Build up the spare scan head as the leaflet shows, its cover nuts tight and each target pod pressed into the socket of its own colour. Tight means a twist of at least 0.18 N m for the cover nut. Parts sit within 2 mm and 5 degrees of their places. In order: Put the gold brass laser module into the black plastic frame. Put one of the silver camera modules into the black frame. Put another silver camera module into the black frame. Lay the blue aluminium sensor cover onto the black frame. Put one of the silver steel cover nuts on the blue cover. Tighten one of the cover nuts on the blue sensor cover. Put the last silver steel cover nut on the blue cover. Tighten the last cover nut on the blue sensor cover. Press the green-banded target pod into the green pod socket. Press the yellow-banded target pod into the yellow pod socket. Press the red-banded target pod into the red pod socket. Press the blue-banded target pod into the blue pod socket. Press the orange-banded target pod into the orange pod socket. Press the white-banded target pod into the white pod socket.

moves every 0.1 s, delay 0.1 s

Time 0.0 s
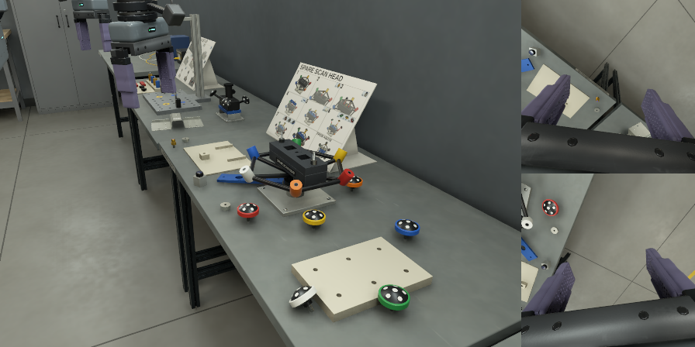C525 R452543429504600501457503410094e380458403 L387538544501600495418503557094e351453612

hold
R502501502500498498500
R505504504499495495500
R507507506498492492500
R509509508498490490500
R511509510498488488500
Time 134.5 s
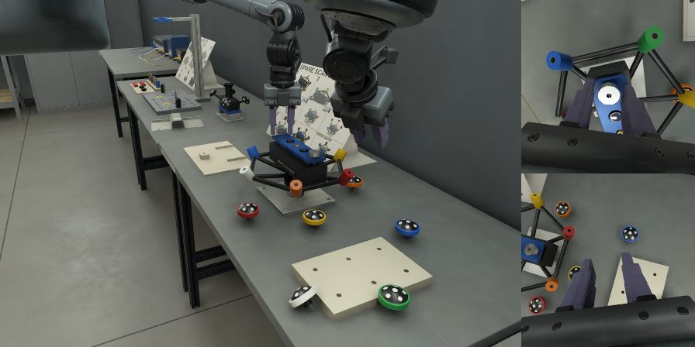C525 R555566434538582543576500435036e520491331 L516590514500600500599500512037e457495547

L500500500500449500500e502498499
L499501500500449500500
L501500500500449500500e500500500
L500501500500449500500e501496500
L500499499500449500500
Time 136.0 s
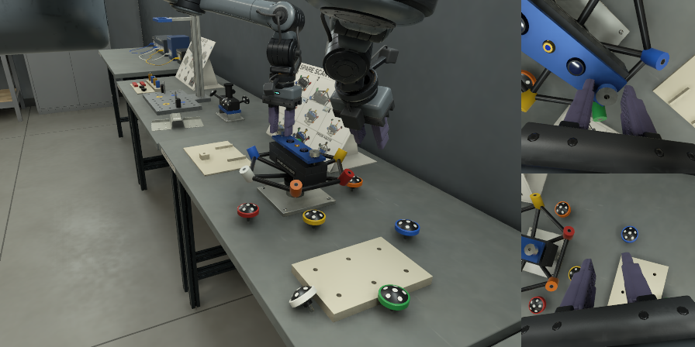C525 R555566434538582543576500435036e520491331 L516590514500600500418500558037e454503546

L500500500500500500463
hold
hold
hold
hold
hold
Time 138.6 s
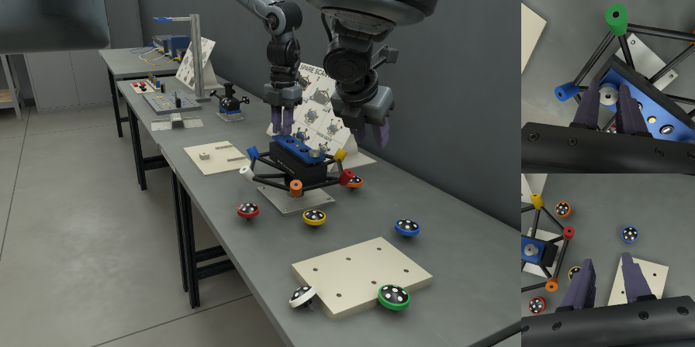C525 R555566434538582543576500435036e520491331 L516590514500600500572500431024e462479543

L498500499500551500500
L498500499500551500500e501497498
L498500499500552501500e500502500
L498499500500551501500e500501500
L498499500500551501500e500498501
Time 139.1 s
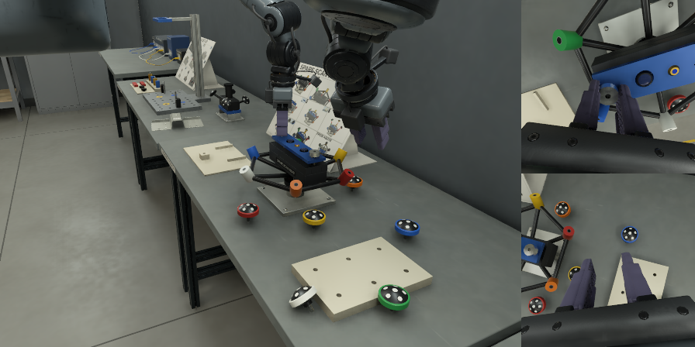C525 R555566434538582543576500435036e520492331 L516590514500600500482500402024e463476542

L498499500500551500500e499500501
L499499500500551500500e499500501
L499499500500551500500e500502499
L499499500500551500500e500499500
L499499500500551500500e500498500
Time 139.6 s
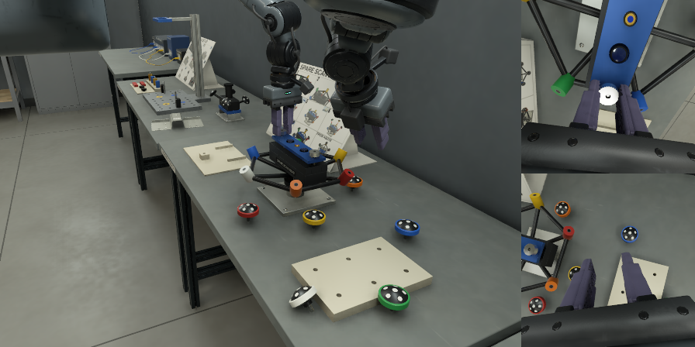C525 R555566434537582543576500435036e520491331 L516590514500600500408500460024e463476542

L499499500500552500500
L499499500500551500500
L499499500500546500500
L499499500500527500500
L499499500500509500500
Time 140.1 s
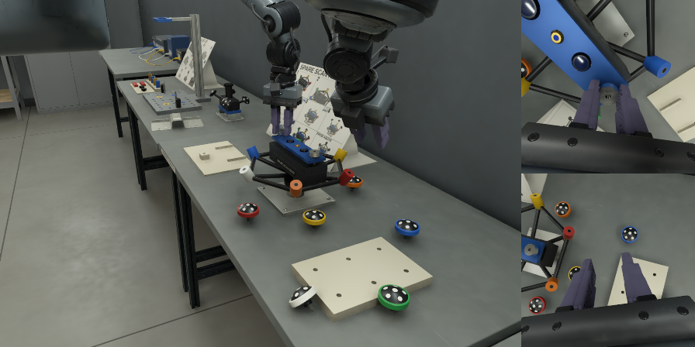C525 R555566434538582543576500435036e520491331 L516590514500600500414500551024e465473540

hold
hold
L500499500500499500513
hold
hold
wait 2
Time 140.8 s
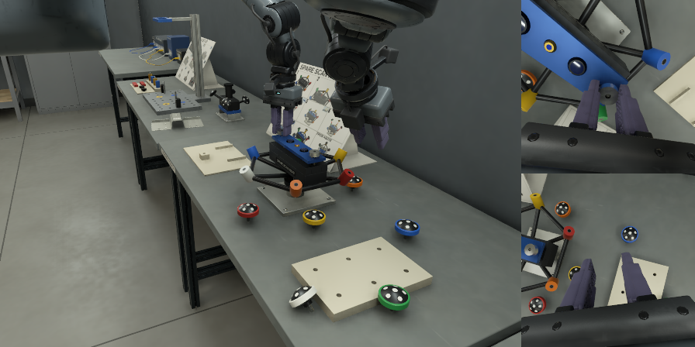C525 R555566434538582543576500435036e520491331 L516590514500600500418500558028e465472539

hold
L500500500500495500500
L500500500500476500500
L500501500500458500500
L499500500500450500500
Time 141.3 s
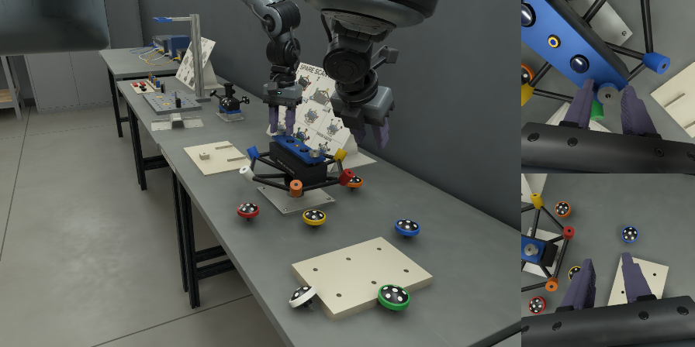C525 R555566434538582543576500435036e520491331 L516590514500600500410500544037e464473540

L500500500500449500500
L500500501500449500500
L500500501500449501500
L500500500500449501500
L500500499501449500500
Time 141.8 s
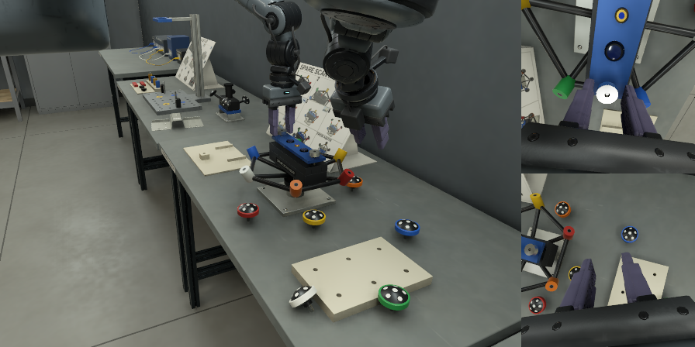C525 R555566434538582543576500435036e520491331 L516590514500600499413499451037e461481544

L500500500501449500500
L500500500500449500500
L500500500500449500500
L500500500500449500500e498509501
L500501500500449500500
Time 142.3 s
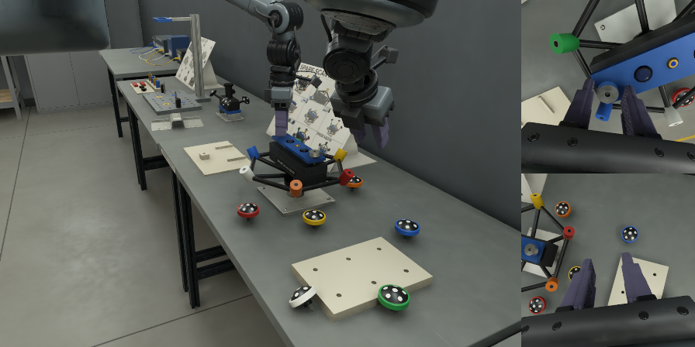C525 R555566434538582543576500435036e520491331 L516590514500600500493500400037e459488546

L500500500500449500500
L499500500501449500500
L500500500501449500500
L501500500500449500500e499506500
L501500500500448500500e500500500
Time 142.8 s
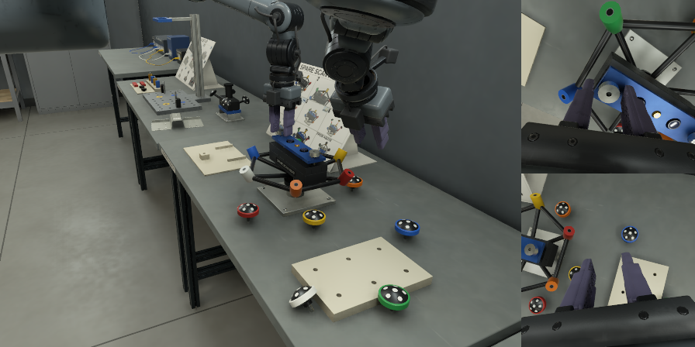C525 R555566434538582543576500435036e520491331 L516590514500600500579500438037e457494547

L500500500500449500500
L500500500500449500500e502498499
L499501500500449500500
L501499499500449500500e500498500
L500500500500449500500e502498499
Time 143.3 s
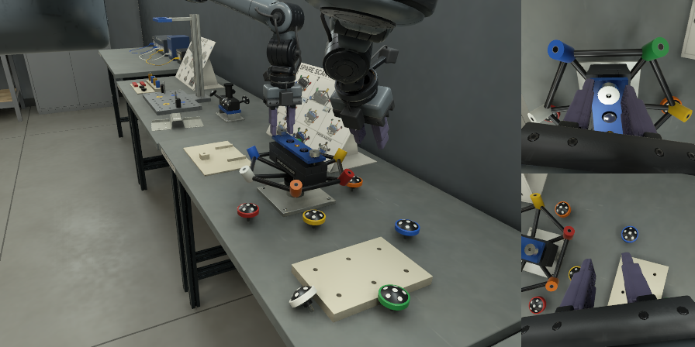C525 R555566434538582543576500435036e520491331 L516590514500600500595500531037e456495547

L500500500500449500500e500500500
L500500500500448500500e500500500
L500500500500449500500
L500500500500449500500e500499500
L499500500500449500500
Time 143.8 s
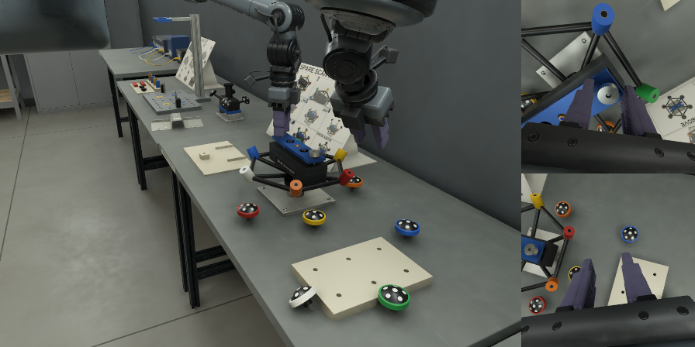C525 R555566434538582543576500435036e520491331 L516590514500600500527500596037e456495547

L500499500500449500500e499505500
L500501500499450500500
L500500500500457500500
L500500500500464500500
L500500500500469500500e496518498
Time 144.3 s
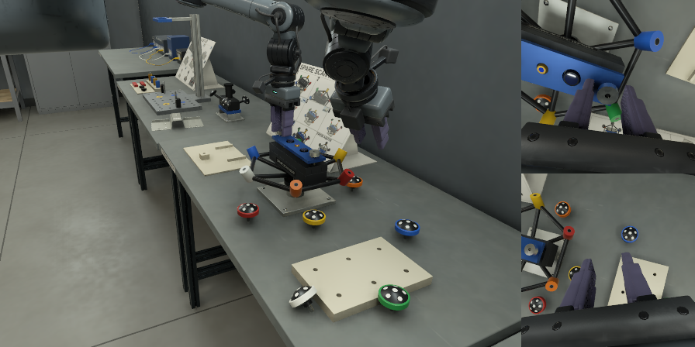C525 R555566434538582543576500435036e520491331 L516590514500600500439500579037e456498547

L500500501500481500500
hold
hold
L500500500500501500463
hold
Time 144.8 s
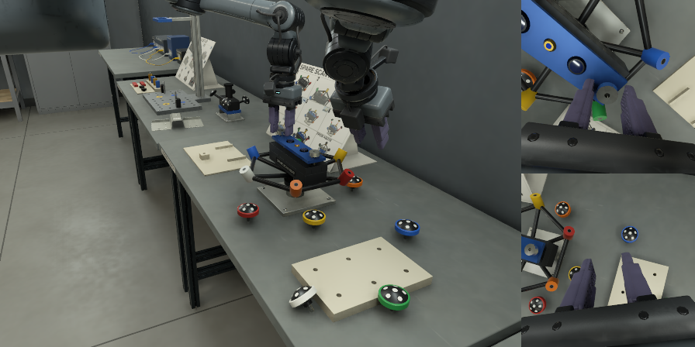C525 R555566434538582543576500435036e520491331 L516590514500600500418500558037e454502547

hold
hold
hold
hold
L500500500500503500500
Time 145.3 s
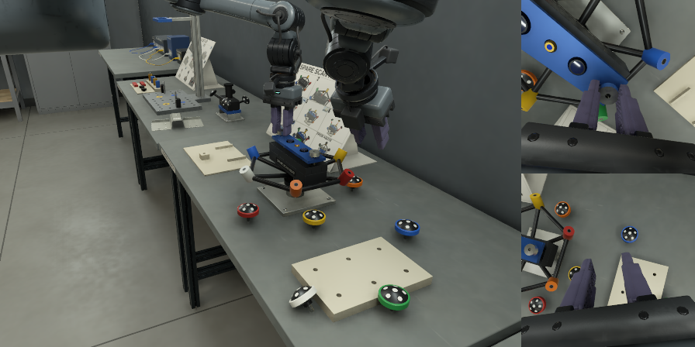C525 R555566434538582543576500435036e520491331 L516590514500600500419500558024e454502547

L500500500500521500500e504487501
L500500500500541500500e508475501
L500500500500550500500
L500500500500551500500
L500500500500551500500
